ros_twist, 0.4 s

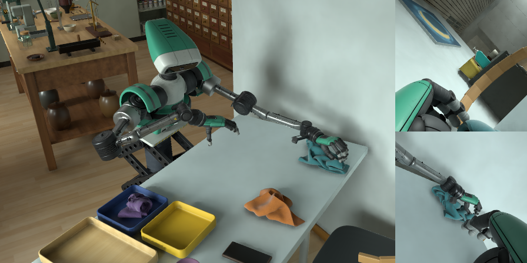R 479 -132 204, 18 25 -95, 54 78 31, 96, tips 15 -12 123, 21 106 124, 4 106 125, -13 107 122, -28 105 102. L 873 180 48, 67 -22 -71, -65 28 -71, 12, tips 16 -37 122, 21 -63 125, 4 -65 124, -13 -62 122, -28 -64 109. Base. Camera 1370 -1425 1075, -55 69 -47, 80 59 -6

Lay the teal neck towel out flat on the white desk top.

right_twist: {linear: {x: 0.000, y: 0.000, z: 0.000}, angular: {x: 0.00, y: 0.00, z: 0.00}}
right_gripper: {position: 0.096}
right_thumb: {thumb_x: 0.000, thumb_y: 0.000, thumb_z: 0.000}
right_index: {index_x: 0.000, index_y: 0.000, index_z: 0.000}
right_middle: {middle_x: 0.000, middle_y: 0.000, middle_z: 0.000}
right_ring: {ring_x: 0.000, ring_y: 0.000, ring_z: 0.000}
right_little: {little_x: 0.000, little_y: 0.000, little_z: 0.000}
left_twist: {linear: {x: 0.001, y: -0.001, z: -0.001}, angular: {x: 0.00, y: 0.00, z: 0.00}}
left_gripper: {position: 0.000}
left_thumb: {thumb_x: 0.004, thumb_y: -0.038, thumb_z: -0.014}
left_index: {index_x: -0.001, index_y: 0.025, index_z: -0.005}
left_middle: {middle_x: 0.000, middle_y: 0.017, middle_z: -0.004}
left_ring: {ring_x: 0.000, ring_y: 0.010, ring_z: 0.000}
left_little: {little_x: 0.000, little_y: 0.011, little_z: 0.000}
cmd_vel: {linear: {x: 0.000, y: 0.000}, angular: {z: 0.000}}
